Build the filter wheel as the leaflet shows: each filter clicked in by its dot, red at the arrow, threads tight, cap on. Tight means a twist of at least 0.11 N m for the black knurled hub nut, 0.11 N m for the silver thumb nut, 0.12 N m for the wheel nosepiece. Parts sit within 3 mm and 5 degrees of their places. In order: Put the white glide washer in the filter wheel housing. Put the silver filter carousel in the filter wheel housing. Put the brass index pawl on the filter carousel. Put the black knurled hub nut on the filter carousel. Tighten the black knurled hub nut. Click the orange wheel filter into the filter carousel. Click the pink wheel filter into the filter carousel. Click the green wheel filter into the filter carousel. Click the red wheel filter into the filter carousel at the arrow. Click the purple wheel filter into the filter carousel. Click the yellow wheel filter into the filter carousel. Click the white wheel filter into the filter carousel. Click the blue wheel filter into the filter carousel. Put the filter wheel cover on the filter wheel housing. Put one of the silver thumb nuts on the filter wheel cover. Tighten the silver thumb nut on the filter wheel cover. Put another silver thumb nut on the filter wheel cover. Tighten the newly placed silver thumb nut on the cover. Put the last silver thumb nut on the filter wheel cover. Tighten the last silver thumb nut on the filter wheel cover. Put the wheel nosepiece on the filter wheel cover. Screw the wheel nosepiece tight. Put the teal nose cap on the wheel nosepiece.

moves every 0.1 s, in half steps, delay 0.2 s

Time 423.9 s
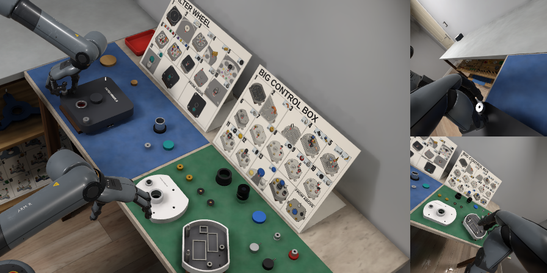C545 R470772452501600499594500534096t517487622i529606623m506607625r482607621e389729377 L408813602501600500599499510030t516477624i526430624m506430625r487459566e355725600

R500498500 L500498500500472500500
L498500501500452500500
L498500501499434498500
L500500500499418498500
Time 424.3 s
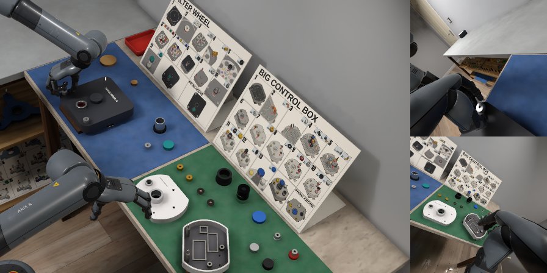C545 R470772451500600499594500534096t517487622i529606623m506607625r482607621e389729377 L408813602501600500598499520030t516477624i526430624m506430625r487459566e355726600

L499500502500406500500
L499500502498402501500
L499498502498402501500
L498498501500400500500
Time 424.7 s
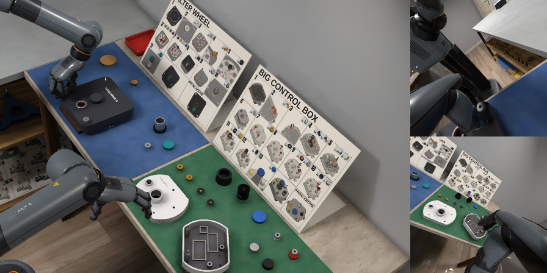C545 R470772451500600499594500534096t517487622i529606623m506607625r482607621e389729377 L407813602501600501570498572030t517477624i526430624m506430625r487459566e350727602

L498498499499400498500
L498500499499400498500
L496500501500400500500e397512512
L496500501500404500500
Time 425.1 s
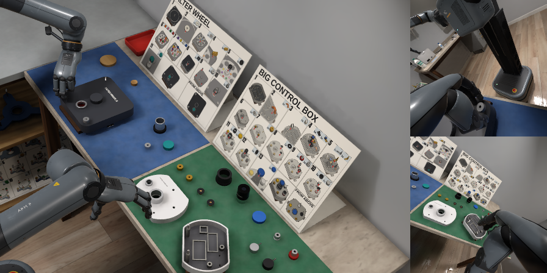C545 R470772452500600499594500534096t517487622i529606623m506607625r482607621e389729377 L407813602500600502502498600030t517477624i526430624m506430625r487459566e336727607

L498502499499406498500
L499502496501410498500
L501500496501412498500
L501498498501414498500
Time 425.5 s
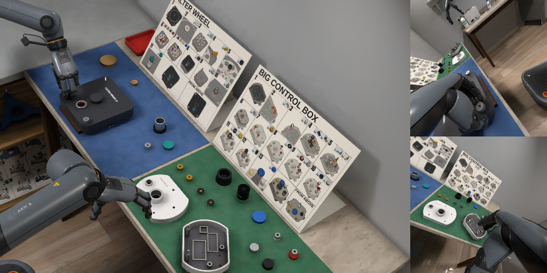C545 R470772452500600499594500534096t517487622i529606623m506607625r482607621e389729377 L406813603498600502435498576030t517477624i526430624m506430625r487459566e312734609

L501496498501418498500e444546487
L501496498502420499500e458554491
L501498498502416499500e472564495
L502500499504412499500e495548504
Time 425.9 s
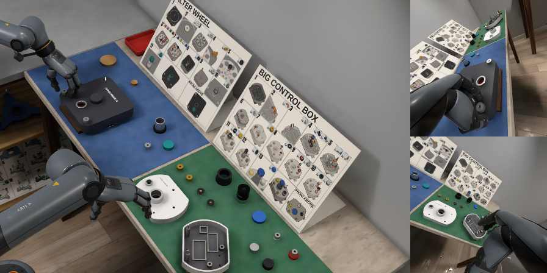C545 R470771451500600499594500534096t517487622i529606623m506607625r482607621e389729377 L406813602498600500402498521030t517477624i526430624m506430625r487459566e296747607

L502498499503418497500e514510506
Re500500500 L501496502504430499500e532448510
L500500500502446501500e540426510
L501498498502464499500e537434504
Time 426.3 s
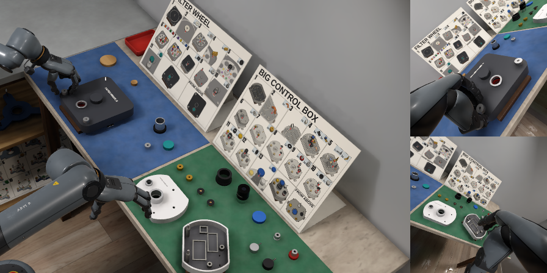C545 R470771452501600499594500534096t517487622i529606623m506607625r482607621e389729377 L406813601498600499409498460030t517477624i526430624m506430625r487459566e295755608

L499502498500482500500e521468500
L499500498500494500500e506490500
Le500498500
L500500500
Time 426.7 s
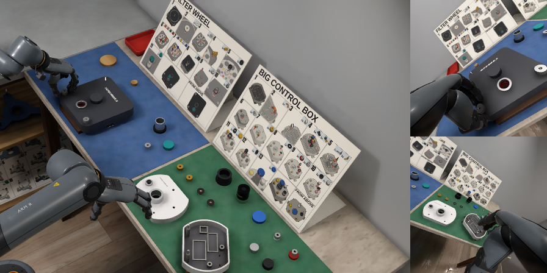C545 R470772451500600499594500534096t517487622i529606623m506607625r482607621e389729377 L406813601498600499424498435030t517477624i526430624m506430625r487459566e302743609

hold
Lt500497500i500502500m500503500
Lt500492500i499507500m500508500
Lt500494500m500506500
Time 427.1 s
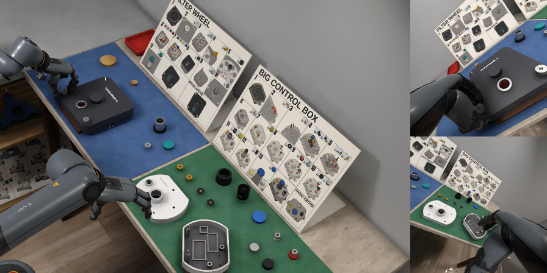C545 R470772451501600499594500534096t517487622i529606623m506607625r482607621e389729377 L406813601498600500424498435030t517476624i526430624m506430625r487459566e302742609

Lt501495499i500502500m500502499r500500499
Lt500499500i500501500m500502500r500501500
Lt500496500i500505500m500505500
Lt500502500i500505500r500500501
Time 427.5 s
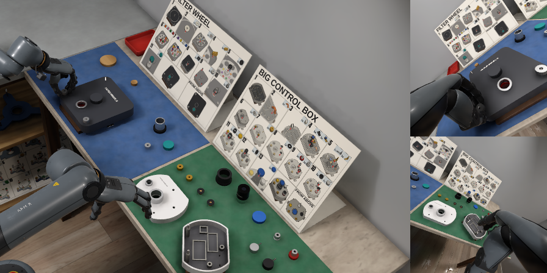C545 R470772452501600499594500534096t517487622i529606623m506607625r482607621e389729377 L406813601498600500424498435017t517470623i525436625m506436624r487459566e302742609

Lt500499500i500501500m500501500
Lt501493498i500501499m500502498r500499499
Lt501487496i500503498m500504497r500500497
Lt501487496i500505498m500505497
L501500502500510500500i500506498r500500497
